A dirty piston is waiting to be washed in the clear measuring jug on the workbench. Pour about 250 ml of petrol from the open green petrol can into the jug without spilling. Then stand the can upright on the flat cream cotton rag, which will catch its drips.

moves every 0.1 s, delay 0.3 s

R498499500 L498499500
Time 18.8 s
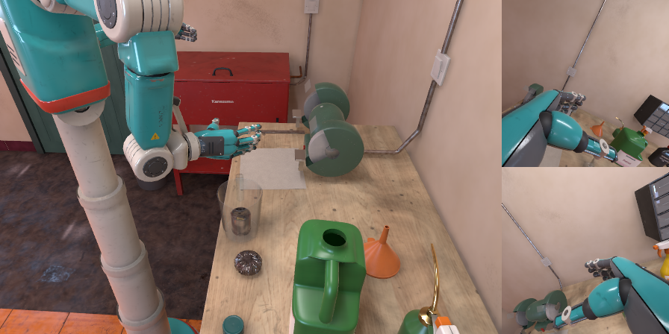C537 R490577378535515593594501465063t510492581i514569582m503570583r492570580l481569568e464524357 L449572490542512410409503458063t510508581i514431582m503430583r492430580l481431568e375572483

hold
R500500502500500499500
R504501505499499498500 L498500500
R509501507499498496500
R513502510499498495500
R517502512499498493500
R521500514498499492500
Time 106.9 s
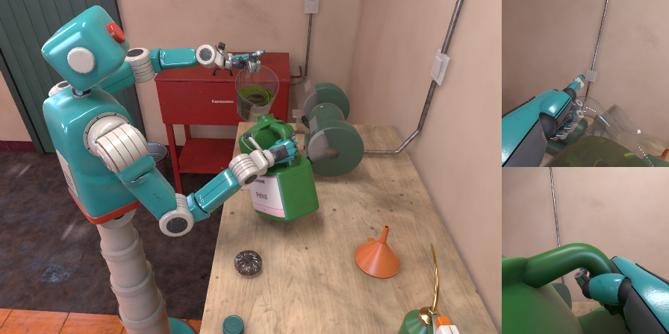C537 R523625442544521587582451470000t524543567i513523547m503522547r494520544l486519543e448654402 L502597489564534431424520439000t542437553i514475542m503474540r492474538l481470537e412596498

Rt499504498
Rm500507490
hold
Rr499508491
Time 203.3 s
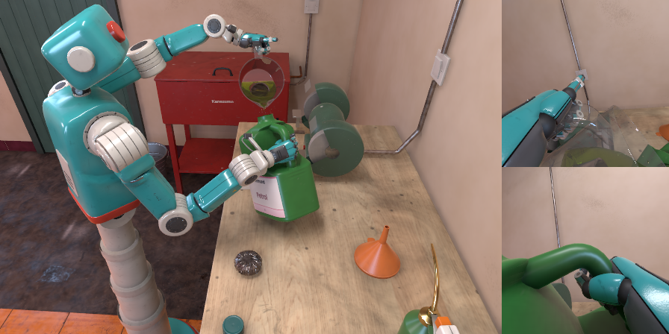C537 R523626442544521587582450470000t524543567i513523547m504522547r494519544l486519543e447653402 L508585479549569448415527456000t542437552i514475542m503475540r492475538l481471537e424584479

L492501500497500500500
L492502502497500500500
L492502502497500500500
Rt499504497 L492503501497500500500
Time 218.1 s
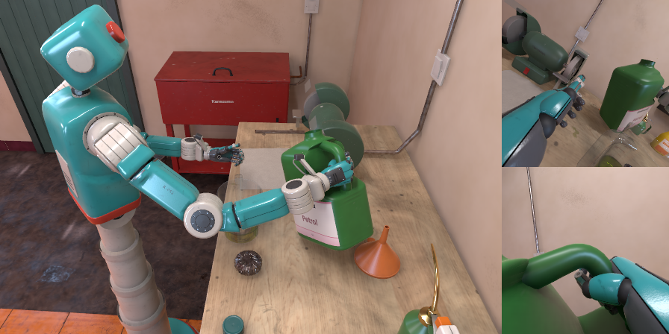C537 R551622416542518589583452471000t524543567i513523547m503522547r494519544l486519543e469635383 L483654458551500414414500449000t542437553i515447569m503444573r491448569l479455560e396647480

R488492505506498499500 L488496527500492499500
R484490507508497498500m501507490 L485494536500489499500
R481488508510497497500 L482493544500486500500
R479487510512498497500 L479492549500485500500
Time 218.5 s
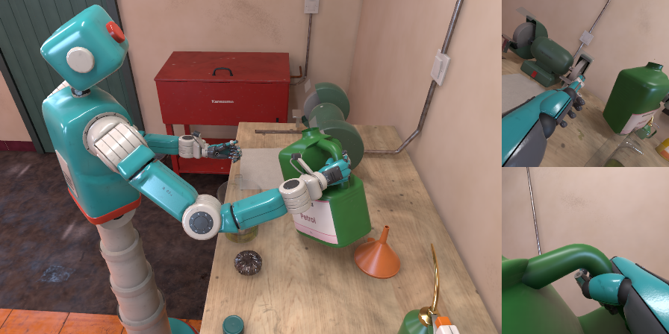C537 R549621417541514590582452470000t524543567i513523547m503522547r494519544l486519543e468636384 L481653463555500417417500445000t542437553i515447569m503444573r491448569l479455560e394647482

R477487511513498498500 L476492551500484500500
R475488512514499498500r500509492e488513508 L470493549500483500500
R474488514514500499500l499508486e487513508 L464493545500483500500
R474489517514502500500m500507490e488509503 L459493542500483499500
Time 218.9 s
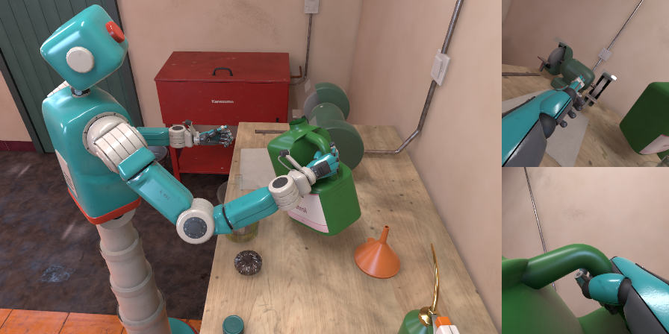C537 R542616421538498593581453466000t524543567i513523547m504522547r494519544l486519543e464641385 L474651482571500429429500429000t542437553i515447569m503444573r491448569l479455560e385647487

R475489519514504501500 L458493540500482499500
R476491521513505503500r499509491e501493482 L458494538500482500500
R478497522511506507500e502498499 L457494536500483500500
R480497525510507509500t499504498e503502510 L454494533500483500500
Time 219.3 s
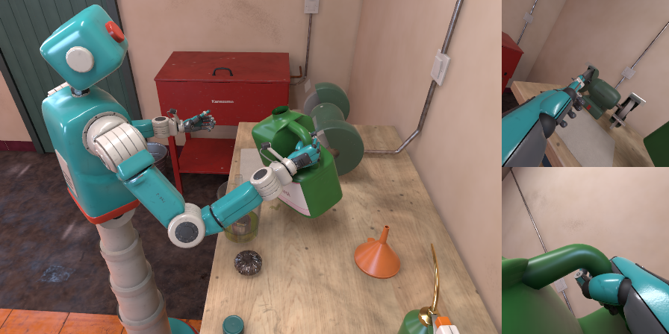C537 R532612427539479590580459456000t524543567i513523547m504522547r495519544l486519543e458647387 L459648502586500449449500414000t542437553i515447569m503444573r491448569l479455560e371645489

R482499525508508510500e504503516 L451495527500482500500
R484501524506508511500e502506523 L450496522500483499500
R486502524505507512500e501506528 L451496519500483499500
R488502525504507512500e501505532 L457496516500485499500
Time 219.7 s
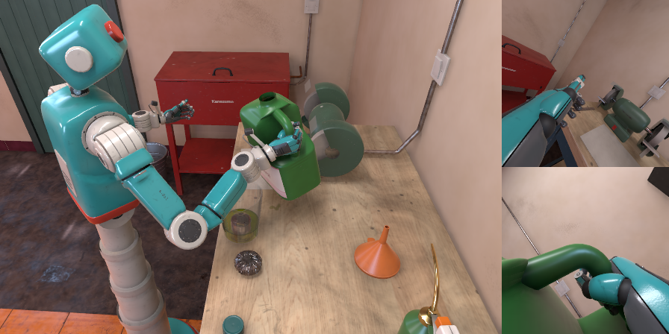C537 R524611437549470582578473443000t524543567i513523547m504522547r495519544l486519543e458645382 L441646518596501473473500404000t542437553i515447569m503444573r491448569l479455560e358643485

R490504526503507513500 L464497513500487500500
R492506529502507513500 L472498510499490500500
R494508531501507513500 L480498507500493500500
R496510534499508511500r498509492l500509486e499495541 L488499504
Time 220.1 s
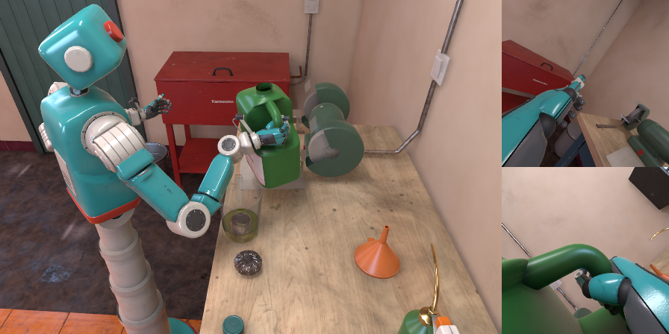C537 R519613447562476574574488434000t524543567i513523547m504522547r495519544l486519543e459647392 L423644526600500495495501400000t542437553i515447569m503444573r491448569l479455560e347642476

R497513537498508509500e504488539 L494499500500499499500
R498514538497508507500m499507491e507483535 L498499499
R500514536496507503500e504482534
R499513531495505500500e500484531
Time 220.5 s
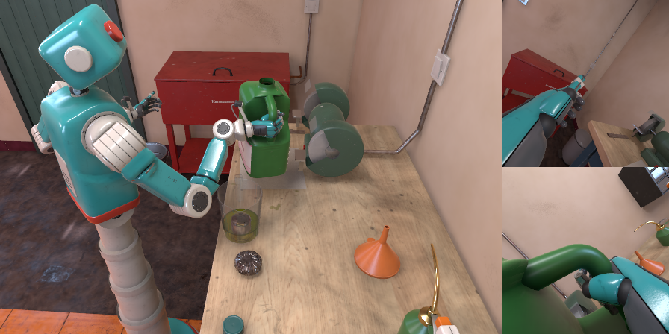C537 R517618461573488567567498426000t524543567i513523547m504522547r494519544l486519543e458647408 L415644530600500504504501400000t542437553i515447569m503444573r491448569l479455560e344641473

R498511526495502499500
R498508519496500499500m500507491r500508491
R498506512498499500500
R498503506499499500500
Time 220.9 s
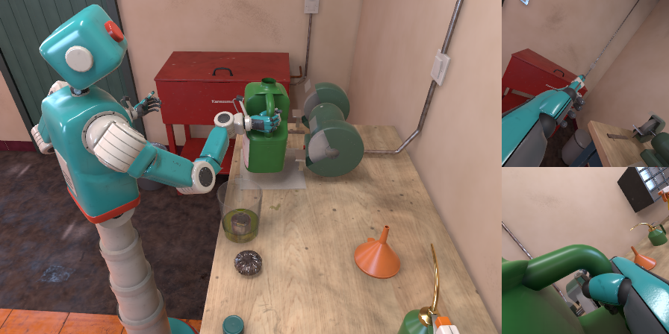C537 R517624477579494560560492420000t524543567i513523547m503522547r494520544l486519543e459641422 L415644530600500504504500400000t542437553i515447569m503444573r491448569l479455560e344642472

Rm501507491
hold
R500497498502500502500
hold
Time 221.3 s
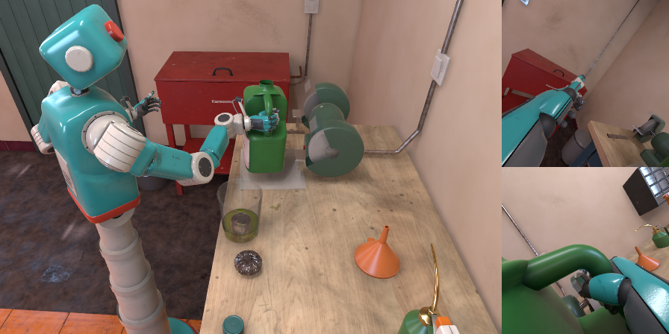C537 R516627482579495561560486421000t524543567i513523547m503522547r494520544l486519543e458638427 L415644530600500504504500400000t542437553i515447569m503444573r491448569l479455560e344642472

hold
R499498498503500502500
hold
Rt498503498 L500499497
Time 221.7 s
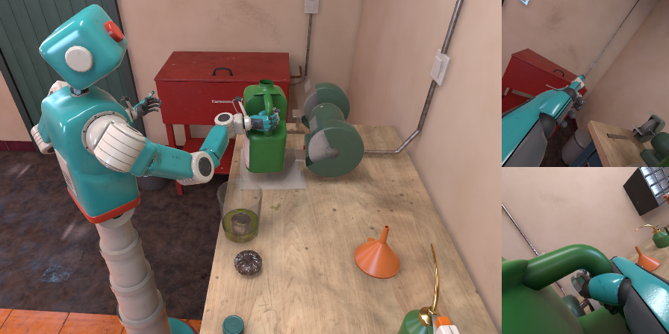C537 R516627482579495561560486421000t524543567i513523547m504522547r494520544l486519543e458638427 L415644530600500504504500400000t542437553i515447569m503444573r491448569l479455560e344642472

L501500496
hold
Rm500507491 L501499498
L500499498
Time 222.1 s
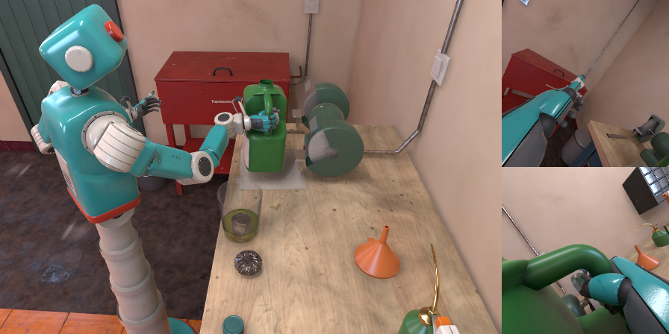C537 R516627482579495561560488421000t524543567i513523547m504522547r494520544l486519543e458638428 L415644529600500504504500400000t542437553i515447569m503444573r491448569l479455560e344642472

hold
hold
Rr499508491l499508486
hold
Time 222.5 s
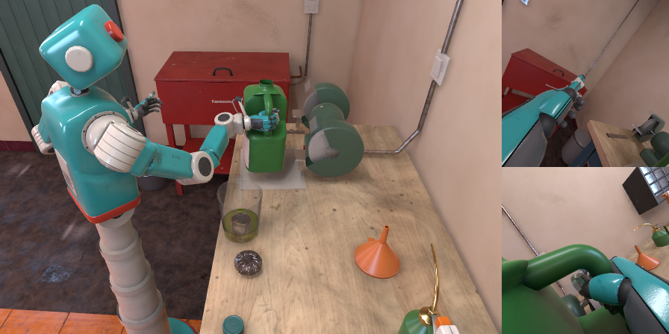C537 R516627482579495561560488421000t524543567i513523547m504522547r494520544l486519543e458638428 L416644529600500504504500400000t542437553i515447569m503444573r491448569l479455560e344642472

Rm499507491
hold
hold
Rt499504498
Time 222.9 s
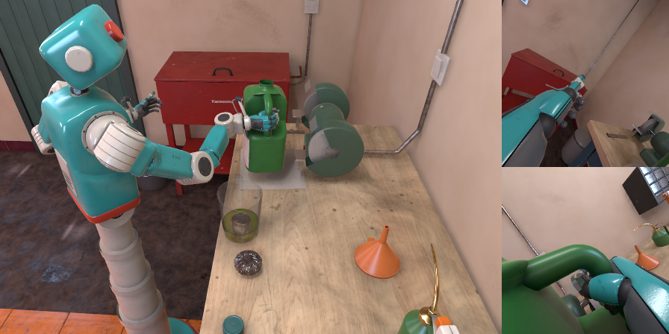C537 R516627482579495561560488421000t524543567i513523547m504522547r494519544l486519543e458638428 L416644529600500504504500400000t542437553i515447569m503444573r491448569l479455560e344642472

hold
hold
Rm501507491
hold
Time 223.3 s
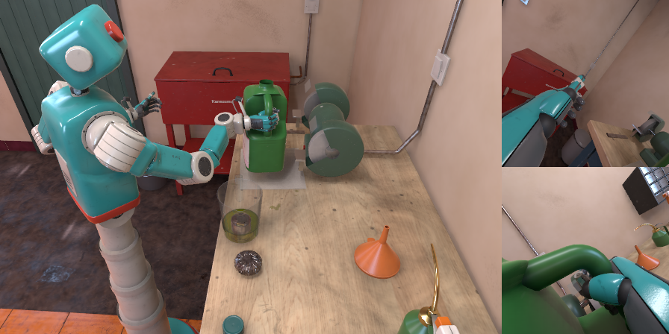C537 R516627482579495561560488421000t524543567i513523547m503522547r494519544l486519543e458638428 L416644529600500504504500400000t542437553i515447569m503444573r491448569l479455560e344642472

hold
Rl500508485
hold
hold
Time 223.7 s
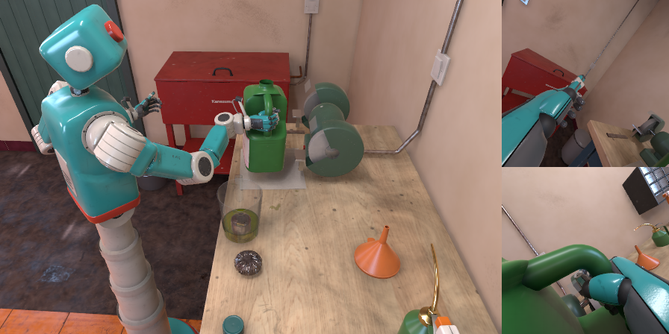C537 R516627482579495561560488421000t524543568i513523547m504522547r494519544l486519543e458638428 L416644529600500504504500400000t542437553i515447569m503444573r491448569l479455560e344642472

hold
hold
Rt499504497
hold
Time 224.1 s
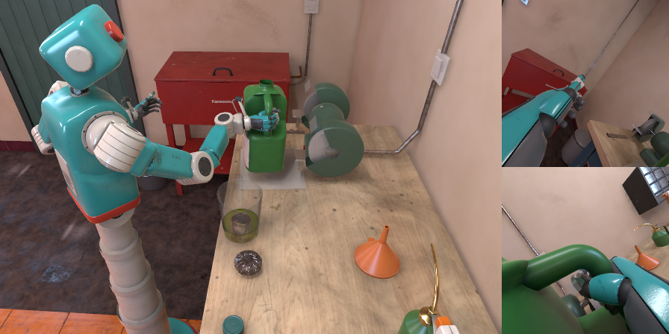C537 R516627482579495561560488421000t524543568i513523547m504522547r494519544l486519543e458638428 L416644529600500504504500400000t542437553i515447569m503444573r491448569l479455560e344642472

hold
hold
hold
hold
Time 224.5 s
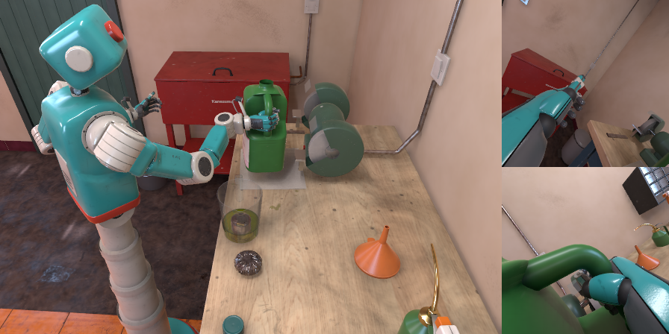C537 R516627482579495561560488421000t524543567i513523547m504522547r494519544l486519543e458638428 L416644529600500504504500400000t542437553i515447569m503444573r491448569l479455560e344642472

hold
hold
hold
hold
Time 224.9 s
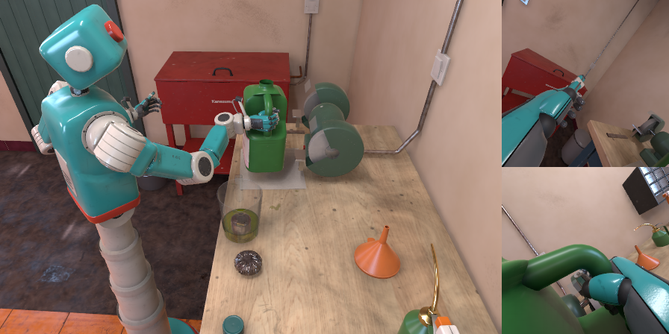C537 R516627482579495561560488421000t524543567i513523547m504522547r494519544l486519543e458638428 L416644529600500504504500400000t542437553i515447569m503444573r491448569l479455560e344642472

Rl501509485
hold
hold
Rm499507490l500508485
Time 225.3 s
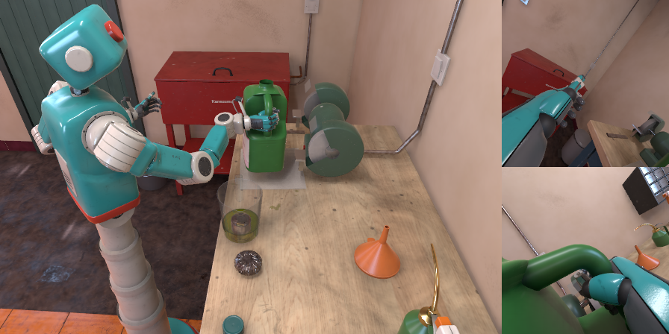C537 R516627482579495561560488421000t524543567i513523547m504522547r494519544l486519543e458638428 L416644529600500504504500400000t542437553i515447569m503444573r491448569l479455560e344642472

Rt498503498r500509491
R499499497
R500506498503500501500
R500513498
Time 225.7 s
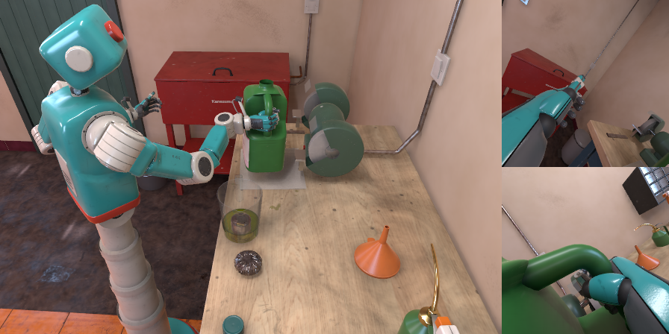C537 R516627482579495561560488421000t524543567i513523547m503522547r494519544l486519543e458638428 L416644529600500504504500400000t542437553i515447569m503444573r491448569l479455560e344642472

R500519498504500500500m500507491
R500521498504500500500l499508485
R499517498503500500500
R499511498m501507491
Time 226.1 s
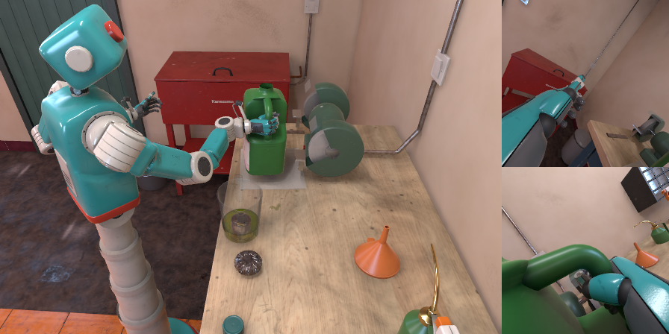C537 R516632482579493561560488421000t524543567i513523547m503522547r495520544l486519543e457638428 L416644529600500504504500400000t542437553i515447569m503444573r491448569l479455560e344642472

R499508498
R500507498r499508491e502491507
hold
hold
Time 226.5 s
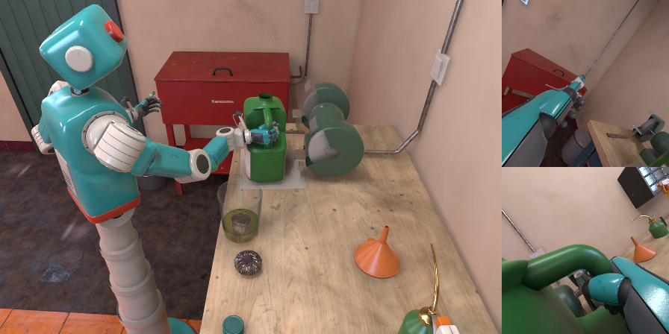C537 R517639483579491561560489421000t524543567i513523547m504522547r495519544l486519543e456638430 L416644529600500504504500400000t542437553i515447569m503444573r491448569l479455560e344642472

R499499497
hold
Rt499504498
hold
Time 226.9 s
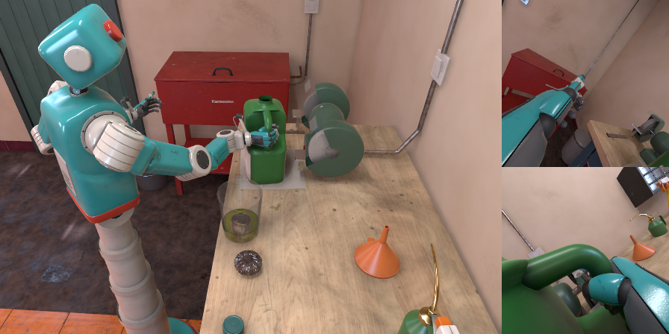C537 R517641483579491561560489421000t524543567i513523547m504522547r494519544l486519543e456636431 L416644529600500504504500400000t542437553i515447569m503444573r491448569l479455560e344642472

hold
Rm499507491
Rr499508491
hold
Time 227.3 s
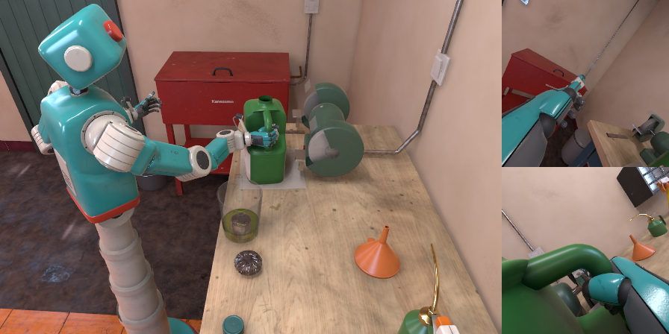C537 R517641483579491561560489421000t524543567i513523547m504522547r494519544l486519543e456636431 L416644529600500504504500400000t542437553i515447569m503444573r491448569l479455560e344642472

hold
hold
hold
hold
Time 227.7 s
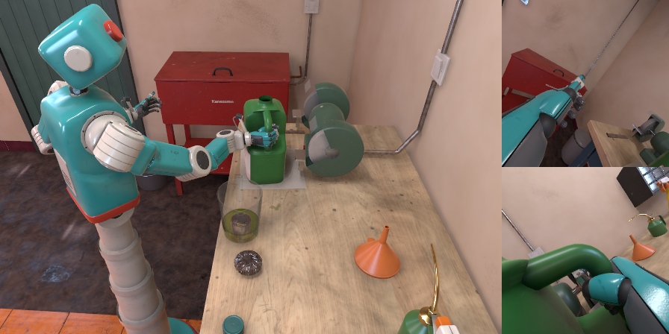C537 R517641483579491561560489421000t524543567i513523547m503522547r494519544l486519543e456636431 L416644529600500504504500400000t542437553i515447569m503444573r491448569l479455560e344642472

Rt498504498m500507491
Rl500508485
hold
hold
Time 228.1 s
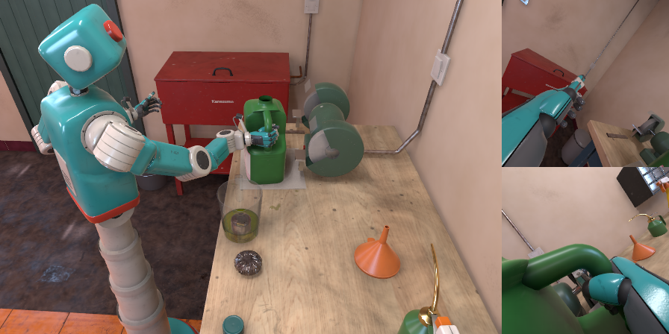C537 R517641483579491561560489421000t524543567i513523547m503522547r494519544l486519543e456636431 L416644529600500504504500400000t542437553i515447569m503444573r491448569l479455560e344642472

hold
hold
hold
Rm501507491r498509491
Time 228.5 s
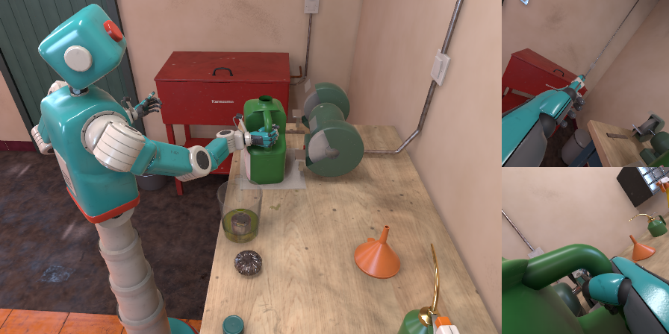C537 R517641483579491561560489421000t524543567i513523547m503522547r494519544l486519543e456636431 L416644529600500504504500400000t542437553i515447569m503444573r491448569l479455560e344642472

hold
hold
hold
Rm500507491r499509491
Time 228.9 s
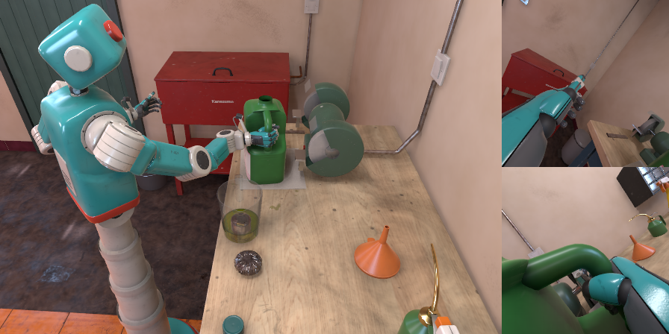C537 R517641483579491561560489421000t524543567i513523547m504522547r494519544l486519543e456636431 L416644529600500504504500400000t542437553i515447569m503444573r491448569l479455560e344642472

hold
hold
hold
Rr500509491
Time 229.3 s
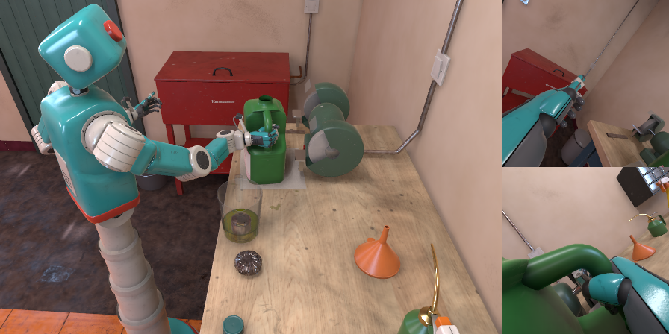C537 R517641483579491561560489421000t524543567i513523547m504522547r494519544l486519543e456636431 L416644529600500504504500400000t542437553i515447569m503444573r491448569l479455560e344642472

Rm499507491
hold
Ri501508489
hold
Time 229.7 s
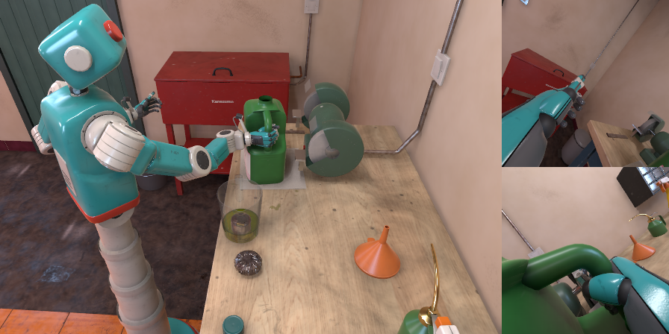C537 R517641483579491561560489421000t524543567i513523547m504522547r494519544l486519543e456636431 L416644529600500504504500400000t542437553i515447569m503444573r491448569l479455560e344642472

hold
hold
Rm500507491r499509491
R500500497500500500500t499500500i500502498m500503497r499504496l500503495
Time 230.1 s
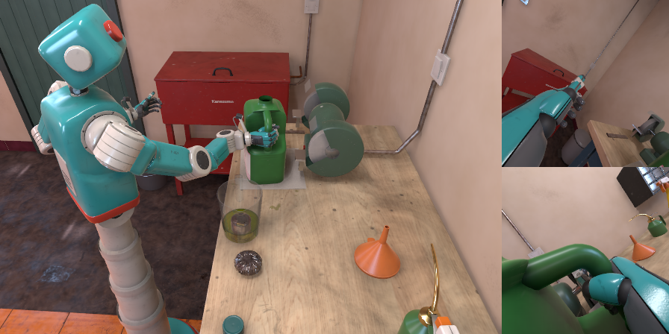C537 R517641483579491561560489421000t524543567i513523547m503522547r495519544l486519543e456636431 L416644529600500504504500400000t542437553i515447569m503444573r491448569l479455560e344642472

Rt499494506i500500507m500503500r499503497
Rt496479514i501508526m500506514r499503506l500502499
Rt490462514i503529534m500521529r498516528l499505514
Rt490464509i502542526m499541531r498536535l497524526
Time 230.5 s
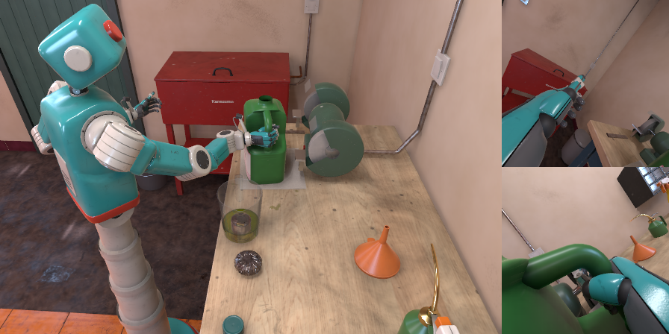C537 R516641483579491561560488421000t524542568i513523549m503522548r494519545l485519544e456636431 L416644529600500504504500400000t542437553i515447569m503444573r491448569l479455560e344642472

R500500498t494472501i500535508r498544525l496545520
Rt495484497i499520498r499535507l497542507
Rt494485496m500512500l499523498
Rt495486496r500508499l500509497
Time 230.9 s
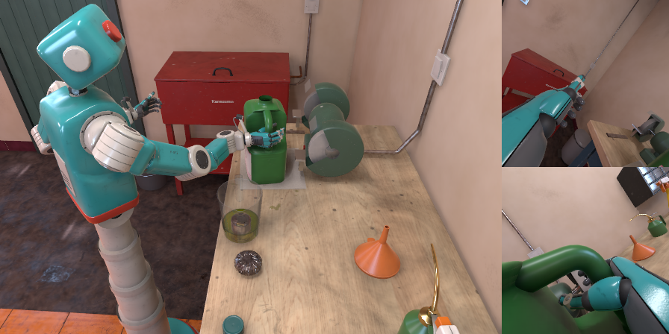C537 R517641482579491561560489421037t515507584i515557585m503551582r492543579l485533568e457636431 L416644529600500504504500400000t542437553i515447569m503444573r491448569l479455560e344642472

Rt496488496
R497499497t499503500i500496501m500496500r500495500l500496502
R492499493500500502500t501507501r500495500l500498501
R487499488500500504500t502508501i500495500m500490500r500490500l500493503
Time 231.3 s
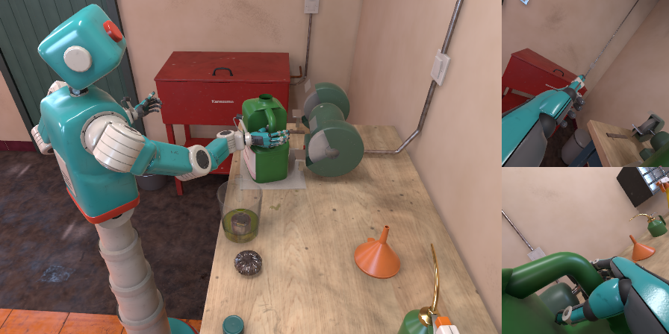C537 R517641482579491561560489421063t509494582i514569582m503569583r491569580l482567568e456636431 L416644529600500504504500400000t542437553i515447569m503444573r491448569l479455560e344642472

R483498484500500505500i500496500m500496500r500495500l500496502
R480496481500500507500t500504500i500497500m500495500r500495500l500497501
R477492479500500511500i500496500e494516479
R479484481500500514500t500506500i500497500r501500500l500501500
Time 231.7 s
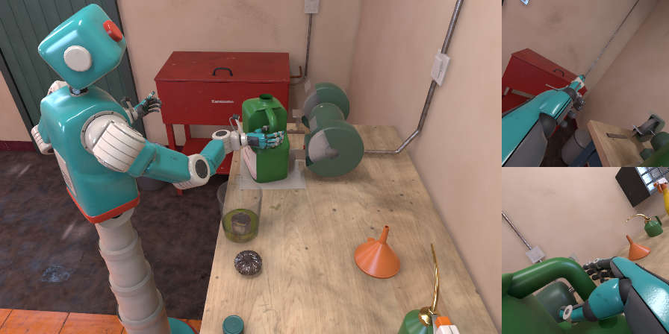C537 R513641480579494561560491421052t510501582i514563583m503561583r491561580l482561571e456640427 L416644529600500504504500400000t542437553i515447569m503444573r491448569l479455560e344642472

R485471487500501515500t500499500i500499500m500500499r500501500e502500497
R494462490500500514500t500498500m500501500e511491504
R504462487500500510500e515489503
R512468480500500506500t500497500i500501500m500502500r500501500l500501500e515491498
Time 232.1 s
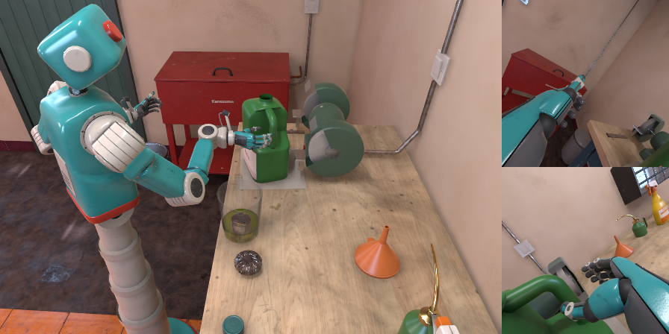C537 R504637472579508561561501421043t510505582i514559583m503558583r492559580l482561571e453647418 L416644529600500504504500400000t542437553i515447569m503444573r491448569l479455560e344642472

R519474473501500503500m500502500r500502500e516493491
R523477470t500497500i500502500m500502500r500503500l500502499
R525478469r500502500
R524480471i500502500m500502500l500502499
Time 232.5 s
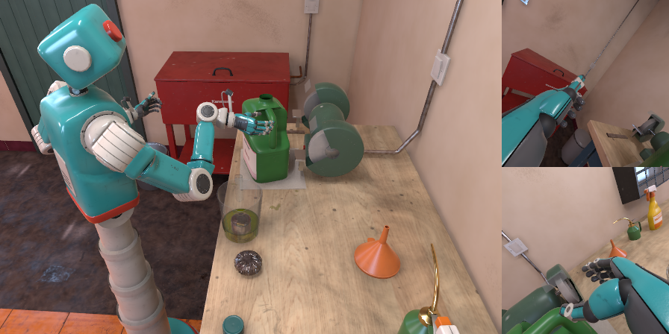C537 R507623467577519561560509421048t510502582i514560583m503560583r492560580l482561571e458644418 L416644529600500504504500400000t542437553i515447569m503444573r491448569l479455560e344642472

R522482473r500501500
R519484477t500499500
R513488483
R508493489
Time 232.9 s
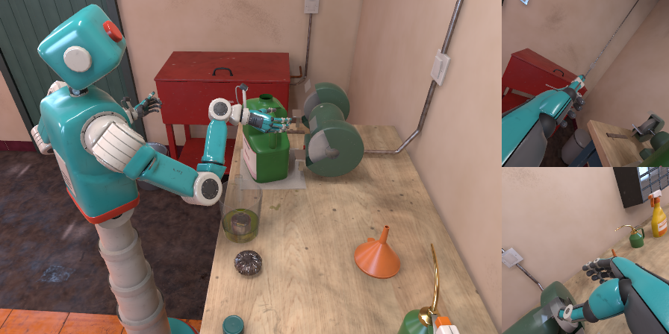C537 R517614455577519561560510421053t510499582i514563583m503562583r492562580l482561571e464641412 L416644529600500504504500400000t542437553i515447569m503444573r491448569l479455560e344642472

R503496494
hold
hold
hold
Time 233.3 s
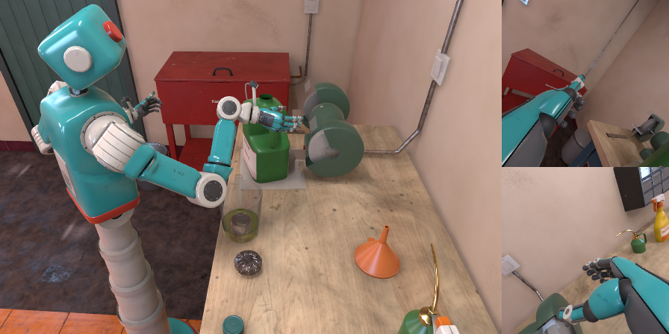C537 R522610449577519561560510421054t509498582i514563583m503563583r492563580l482562571e468639408 L416644529600500504504500400000t542437553i515447569m503444573r491448569l479455560e344642472

hold
hold
R501501498
R501501497
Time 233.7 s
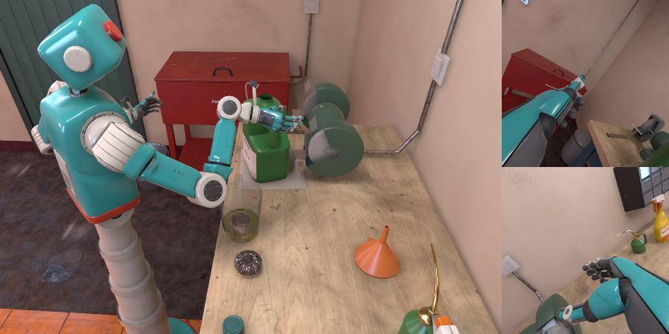C537 R522610449577518561560510421055t509498582i514563583m503563583r492563580l482562571e468638408 L416644529600500504504500400000t542437553i515447569m503444573r491448569l479455560e344642472

hold
hold
hold
hold
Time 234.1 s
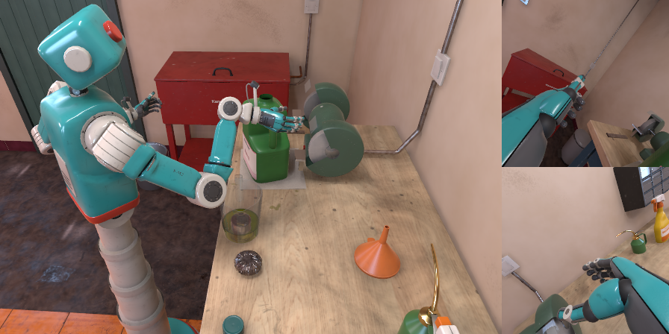C537 R523610448577518561560510421055t509498582i514563583m503563583r492563580l482562571e468639408 L416644529600500504504500400000t542437553i515447569m503444573r491448569l479455560e344642472

hold
hold
hold
hold
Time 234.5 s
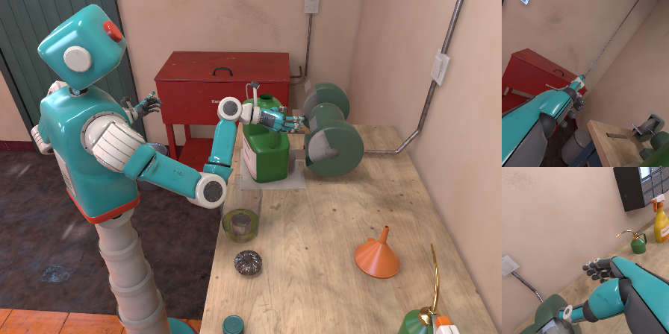C537 R523610448577518561560510421055t509498582i514563583m503563583r492563580l482562571e468639407 L416644529600500504504500400000t542437553i515447569m503444573r491448569l479455560e344642472

hold
hold
hold
hold
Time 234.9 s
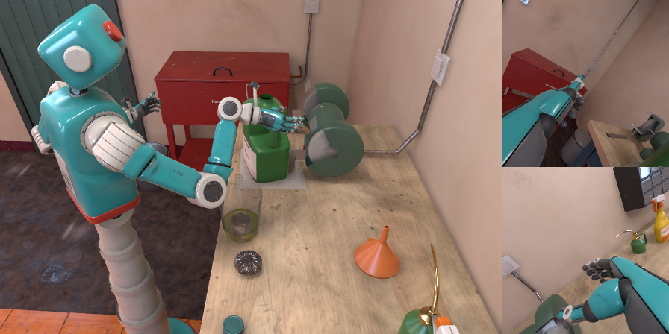C537 R523610448577518561560510421055t509498582i514563583m503563583r492563580l482562571e468639407 L416644529600500504504500400000t542437553i515447569m503444573r491448569l479455560e344642472

hold
hold
hold
hold
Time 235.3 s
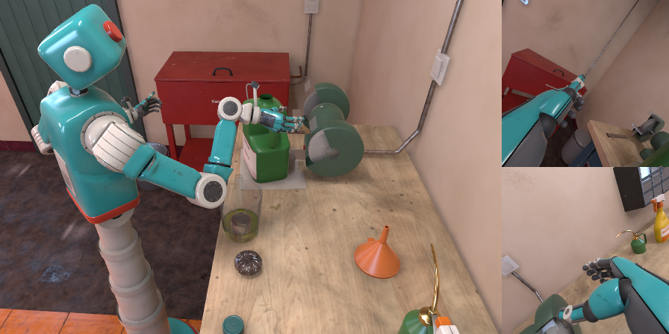C537 R523610448577518561560510421055t509498582i514563583m503563583r492563580l482562571e468639407 L416644529600500504504500400000t542437553i515447569m503444573r491448569l479455560e344642472

hold
hold
hold
hold
